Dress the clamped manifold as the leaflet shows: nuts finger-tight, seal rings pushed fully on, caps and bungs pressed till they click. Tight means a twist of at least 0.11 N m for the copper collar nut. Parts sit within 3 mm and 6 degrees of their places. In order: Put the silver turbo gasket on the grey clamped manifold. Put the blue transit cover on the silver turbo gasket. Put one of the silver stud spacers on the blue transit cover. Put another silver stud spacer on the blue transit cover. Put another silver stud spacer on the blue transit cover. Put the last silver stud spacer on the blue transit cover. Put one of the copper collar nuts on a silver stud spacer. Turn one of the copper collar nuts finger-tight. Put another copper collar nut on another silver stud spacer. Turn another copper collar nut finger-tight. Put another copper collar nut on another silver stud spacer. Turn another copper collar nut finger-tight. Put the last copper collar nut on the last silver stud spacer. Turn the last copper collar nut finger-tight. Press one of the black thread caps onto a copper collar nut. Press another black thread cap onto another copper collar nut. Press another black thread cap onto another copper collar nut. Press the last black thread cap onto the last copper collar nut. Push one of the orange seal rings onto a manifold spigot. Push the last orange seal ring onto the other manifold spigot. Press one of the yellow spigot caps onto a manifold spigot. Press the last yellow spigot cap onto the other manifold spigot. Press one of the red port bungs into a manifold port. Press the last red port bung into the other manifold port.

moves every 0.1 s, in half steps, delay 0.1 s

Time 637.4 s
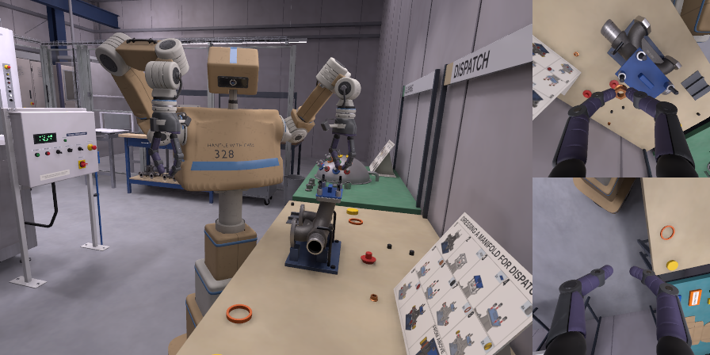C512 R436543455500600500584500446024t500480645i500520646e393468492 L561544504500600500450500586013t500514646i500485647e561472560

hold
hold
L501506504498500501500
L499516506
L501526507
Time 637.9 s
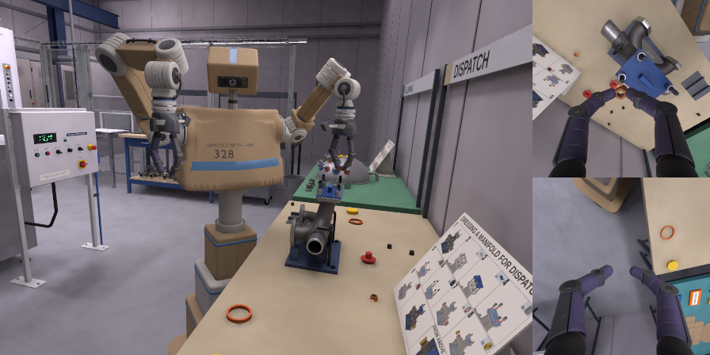C512 R436543455500600500584500446024t500480645i500520646e393468492 L561545504500600500450500586013t500514646i500485647e561472561

L501530507
L498528507
L499526506
L500520503
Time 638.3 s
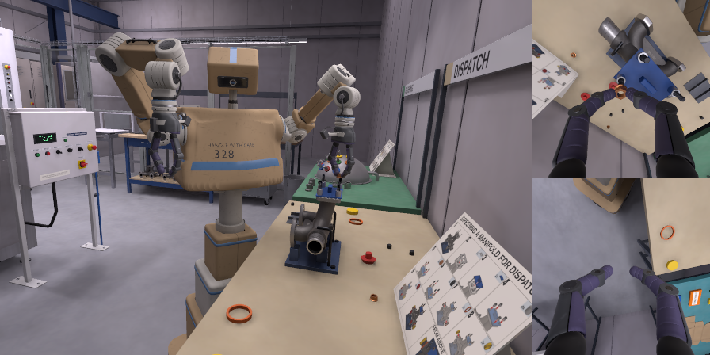C512 R436543455500600500584500446024t500480645i500520646e393468492 L561551505499600500450500586013t500514646i500485647e566475560

L500516503
L500516503
L499516506
L499516506
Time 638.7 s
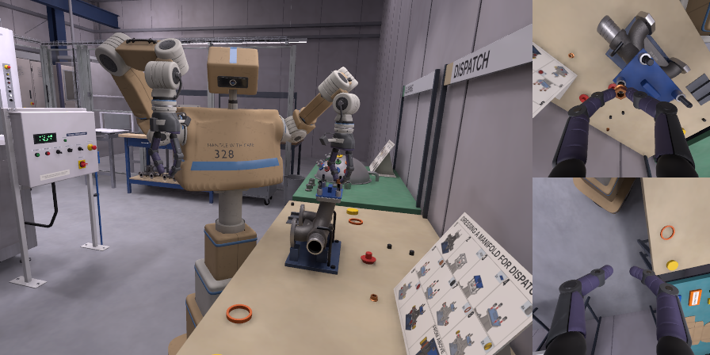C512 R436543455500600500584500446024t500480645i500520646e393468492 L561556504499600500450500586013t500514646i500485647e568477560

L500516503
L500514503
L500508503
hold
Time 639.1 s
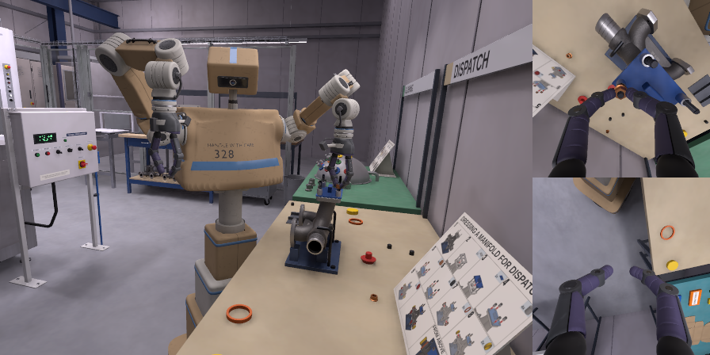C512 R436543455500600500584500446024t500480645i500520646e393468492 L561560505500600500450500586013t500514646i500485647e570479559

hold
L501500504500546500500t500493498i500512496e489490499
L501500504500592500500t500488496i500518493
L501498504500608500500t500486495i500521491
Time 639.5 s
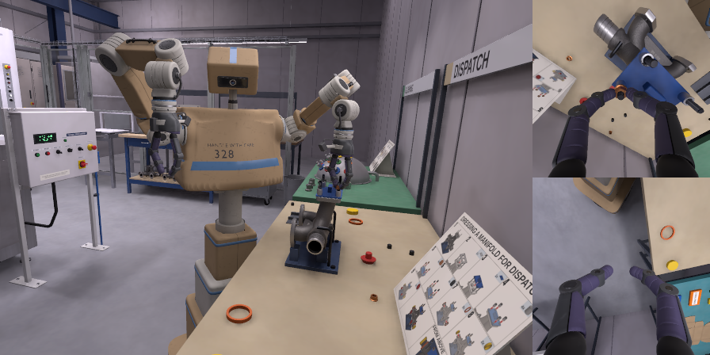C512 R436543455500600500584500446024t500480645i500520646e393468492 L561560505499600500462500592013t500514646i500485647e569479559

L501500504500608500500e496500495
L500500503500608500500e501506494
L500498503500608500500e499506493
L500498503500608500500
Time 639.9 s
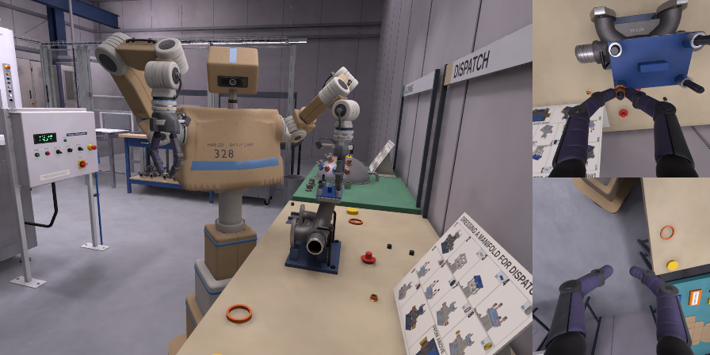C512 R436543455500600500584500446024t500480645i500520646e393468491 L561560505500600500541500591011t500513646i500485646e568477560

L500500503500610500500e498504494
L500500503500610500500
L501500504500608500500e498504494
L501498504500608500500e501506494
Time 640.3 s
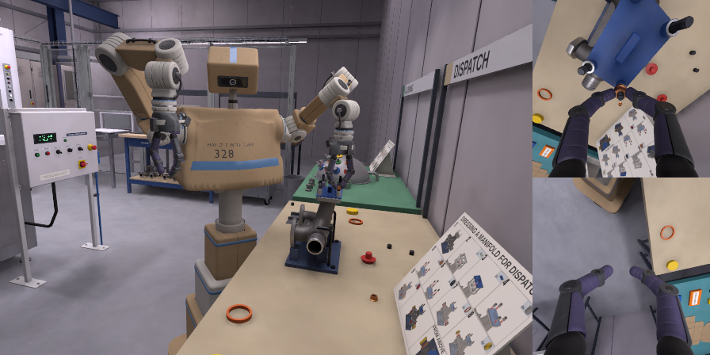C512 R436543455500600500584500446024t500480645i500520646e393468491 L561560504500600501594500533011t500513646i500485646e567477560

L500500503500610500500
L498500504500608500500e498504494
L499498506500610500500
L501500504500610500500e496502495
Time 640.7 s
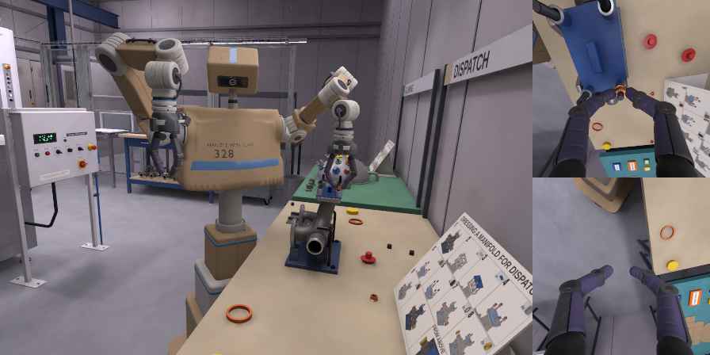C512 R436543455500600500584500446024t500480645i500520646e393468492 L561560504500600501589500453011t500514646i500486646e567477559

L500500503500610500500
L501498504500608500500e499504496
L499498506500610500500e503508495
L501500504500608500500
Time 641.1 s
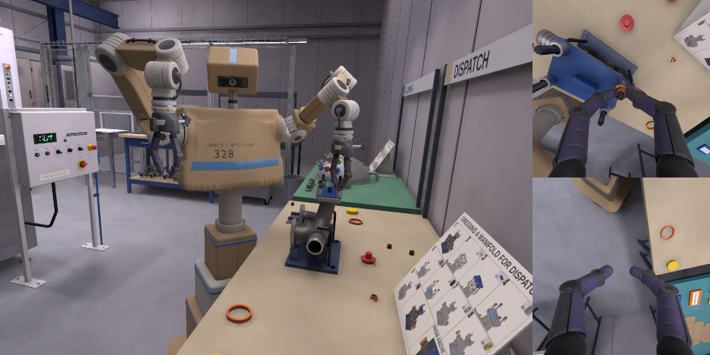C512 R436543455500600500584500446024t500480645i500520646e393468492 L561560504500600501526500403011t500514647i500486646e567477559

L501500504500608500500e500502497
L499500506500610500500
L501500504500612500500e500504497
L501500504500610500500e505508496
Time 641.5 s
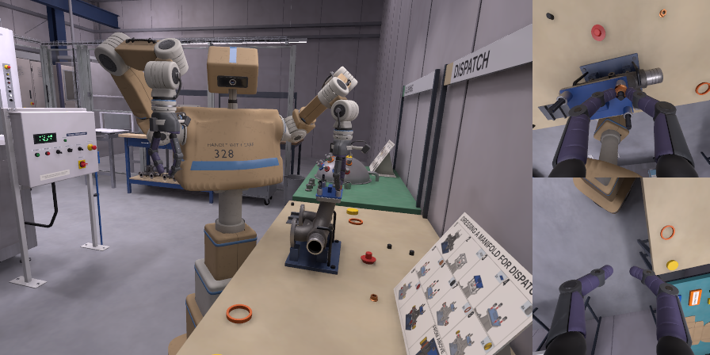C512 R436543455500600500584500446024t500480645i500520646e393468492 L561560504501600500448500415011t500514646i500486646e567476560

L501500504500606500500
L501500504500606500500e500504497
L501500504500610500500
L501500504500608500500
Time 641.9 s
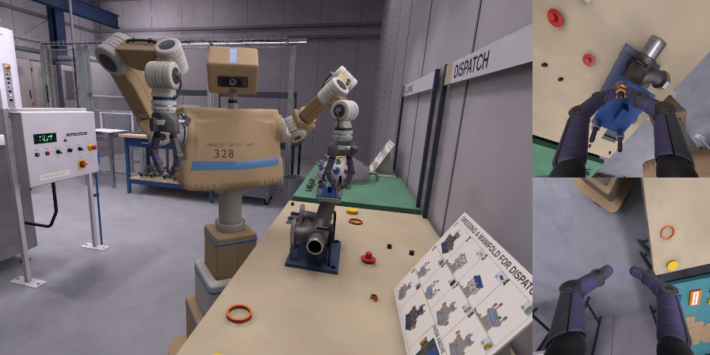C512 R436543455500600500584500446024t500480645i500520646e393468492 L561560504501600500402501480011t500514646i500486646e567477560

L501498504500602500500t500489496i500515494
L501500504500564500500t500496498i500505498
L501500504500524500500t500501500i500499500
Lt500503500i500497500
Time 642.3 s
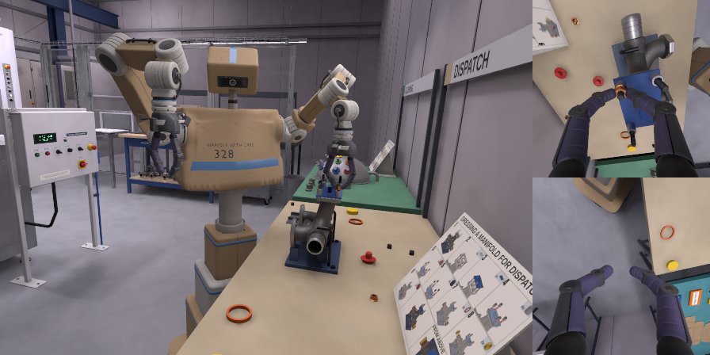C512 R436543455500600500584500446024t500480645i500520646e393468492 L561560504500600500411500546012t500514647i500485647e566475561

Lt500505500i500496500
L500498503t500507500i500494500
Li500496500
Lt500502500i500498500
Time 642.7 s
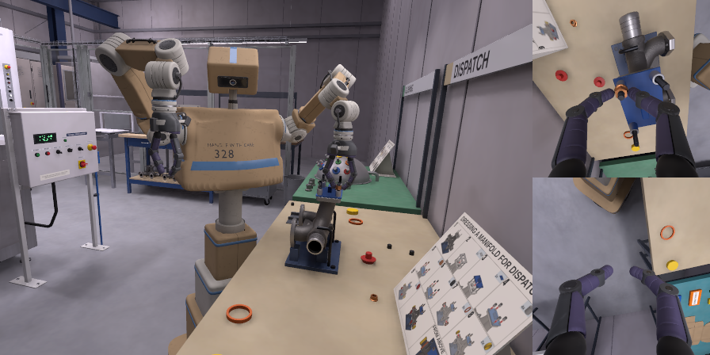C512 R436543455500600500584500446024t500480645i500520646e393468492 L561561505500600500412500547021t500519647i500481647e565475561

hold
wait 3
L498498504
hold
hold
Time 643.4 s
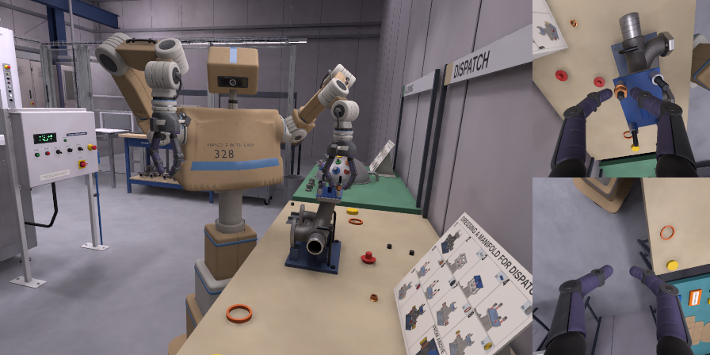C512 R436543455500600500584500446024t500480645i500520646e393468492 L561561505500600500412500547026t500521647i500479647e565475561

hold
L500498503500452500500
L500498503500404500500
L501498502500384500500
